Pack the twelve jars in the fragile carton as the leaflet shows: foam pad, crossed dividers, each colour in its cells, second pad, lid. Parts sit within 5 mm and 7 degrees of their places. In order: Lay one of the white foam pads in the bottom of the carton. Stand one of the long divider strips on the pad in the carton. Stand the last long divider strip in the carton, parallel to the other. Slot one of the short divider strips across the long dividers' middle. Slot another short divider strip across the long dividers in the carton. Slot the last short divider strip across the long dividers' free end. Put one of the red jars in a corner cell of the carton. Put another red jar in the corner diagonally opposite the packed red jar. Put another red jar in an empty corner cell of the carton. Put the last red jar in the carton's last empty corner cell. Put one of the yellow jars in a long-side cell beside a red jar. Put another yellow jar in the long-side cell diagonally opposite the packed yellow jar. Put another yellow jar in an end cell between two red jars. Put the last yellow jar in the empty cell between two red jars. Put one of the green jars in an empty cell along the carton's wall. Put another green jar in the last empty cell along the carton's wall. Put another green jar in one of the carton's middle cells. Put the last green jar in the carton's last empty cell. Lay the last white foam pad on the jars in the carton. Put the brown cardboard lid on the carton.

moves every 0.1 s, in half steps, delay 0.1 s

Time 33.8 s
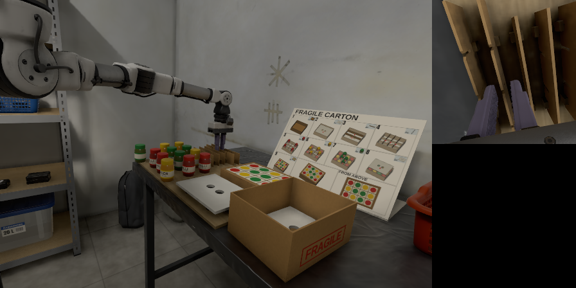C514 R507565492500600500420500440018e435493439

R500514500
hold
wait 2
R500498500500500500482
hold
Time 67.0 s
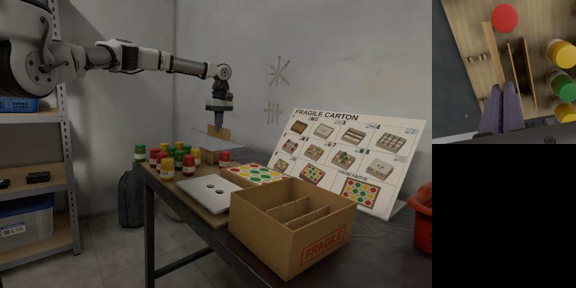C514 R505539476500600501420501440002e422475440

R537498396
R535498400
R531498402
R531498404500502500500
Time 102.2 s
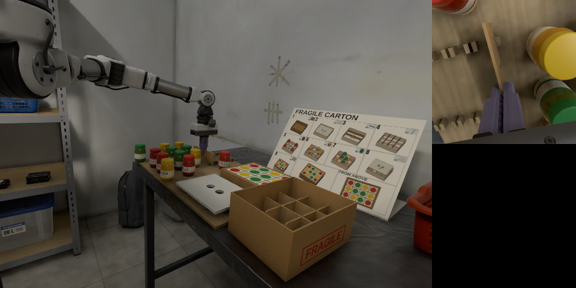C514 R489565479500600500420500440002e408487443

R500462500
R500448500
R500432500
R502420498
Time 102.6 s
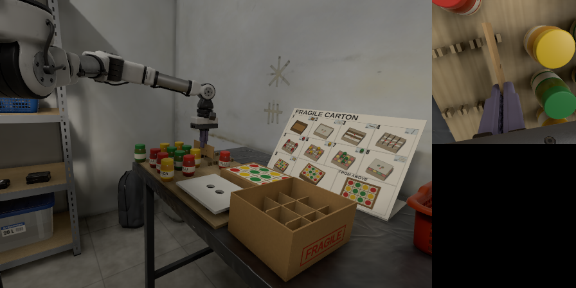C514 R489557479500600500420500440002e408483442

R505418492
R510430477
R515448457e501460490
R523472433
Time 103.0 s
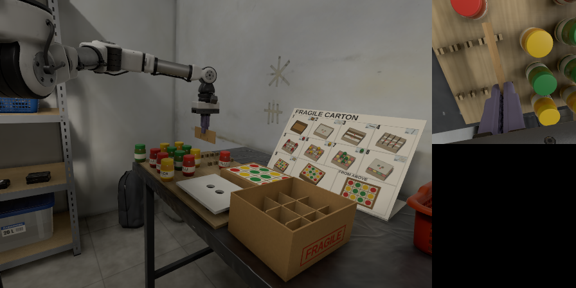C514 R490541478500600500420500440002e407476441

R528490416
R532500406500502500500
R533502402
R533500398
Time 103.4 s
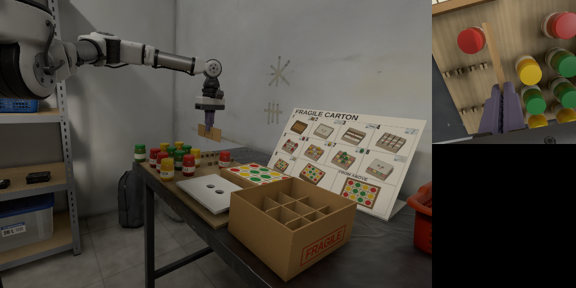C514 R495538462500600500420500441002e408470440

R533498396498502500500
R533498398
R533500402
R533500402
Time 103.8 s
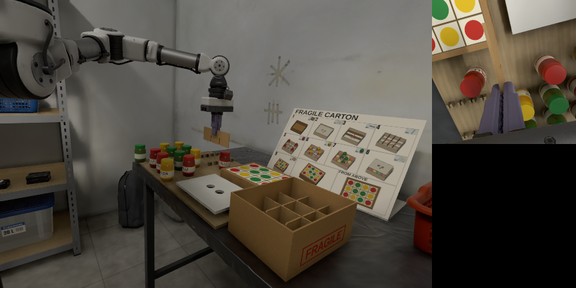C514 R502538442500600500419500442002e412467439

R535500400500502500500
R533500398e548506495
R533500398e550522499
R531500400
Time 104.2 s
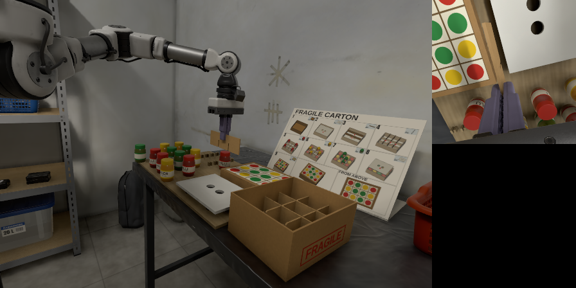C514 R509537422500600501418500442002e421466437

R533498402498502500500
R533500404
R533502404
R533504404500502500500
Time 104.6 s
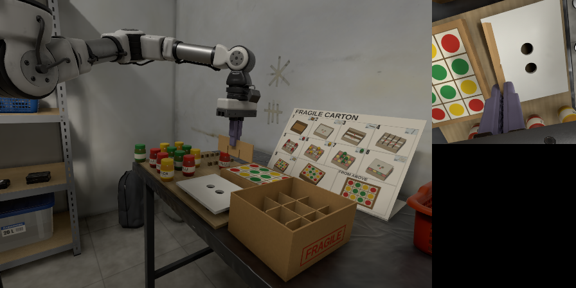C514 R516537402500600500418500443002e432468435

R533502402
R533502402
R531500402
R531500402
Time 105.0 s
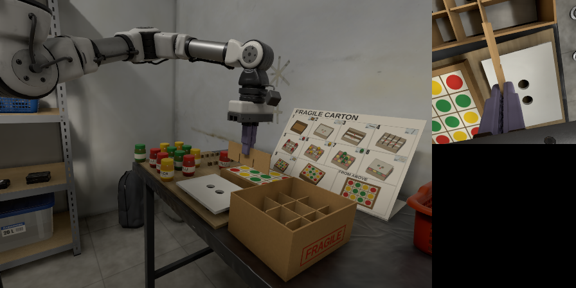C514 R522538382500600500417500444002e446467429

R531498404500502500500
R531498406
R528498412
R521504429
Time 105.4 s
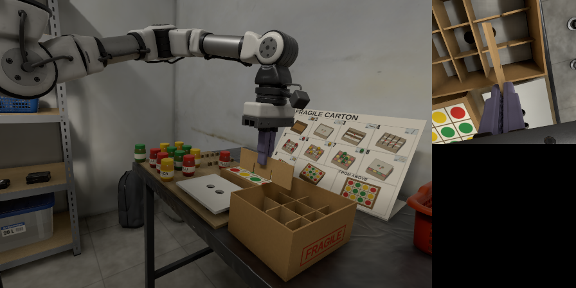C514 R529538363499600500417500444002e460467420

R516510449
R510514471
R507516486
R502518496
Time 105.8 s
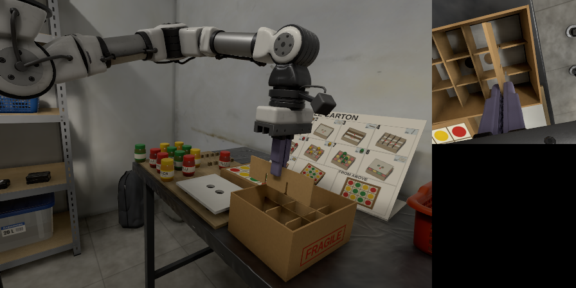C514 R532539352500600500417500444002e468468414

R502520498
R500520500
R500518500
hold
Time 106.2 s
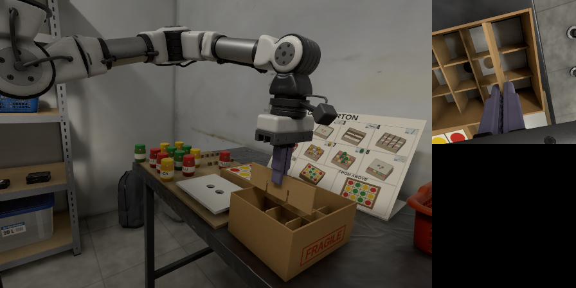C514 R533543351500600500417500444002e469470414

R500504500
hold
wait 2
R502502498
R502502498500502500500
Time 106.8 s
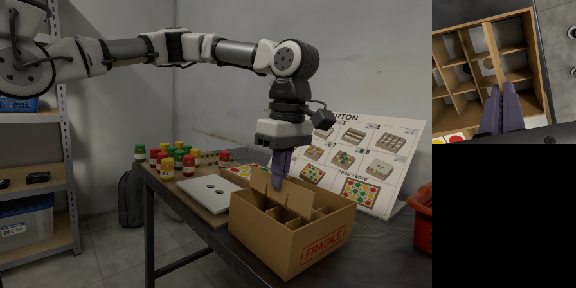C514 R533545351500600500417500444002e469470414

R502502498
hold
R502502498
hold
hold
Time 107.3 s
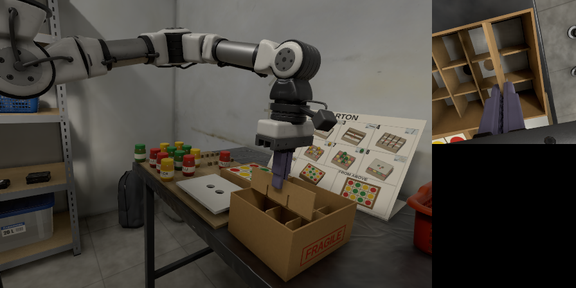C514 R533545351500600500416500445002e470471413

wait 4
R500502502
R500504502
R500506500
R500506498
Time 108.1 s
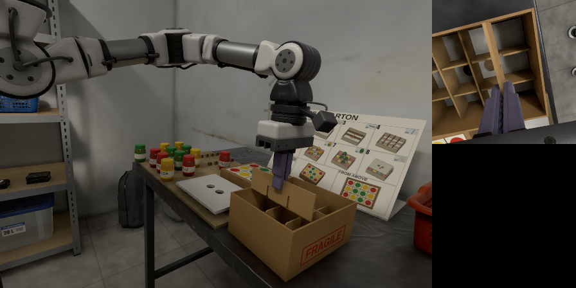C514 R533546351500600500416500445002e470471413

R502506498
R502506500
R500506500
R500508500
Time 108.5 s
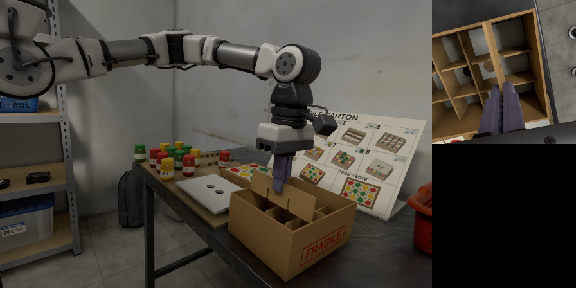C514 R533547351500600500416500445002e470471413

R500512500
R500514500
R500514500
R500512502
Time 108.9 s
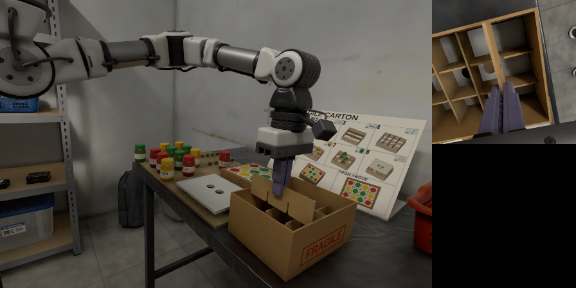C514 R533549351500600500416500445002e471473413

R498512502
R498512502
R500512500
R500510500
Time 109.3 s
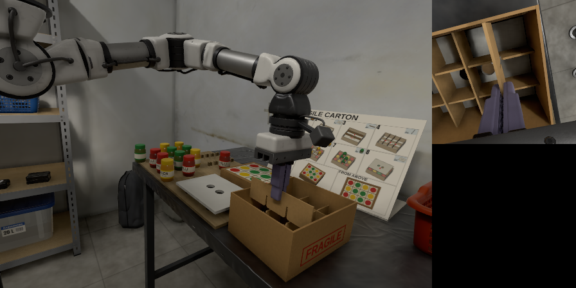C514 R533551351500600500416500445002e471474414

R500506500
hold
hold
R500502500
R500504498500498500500
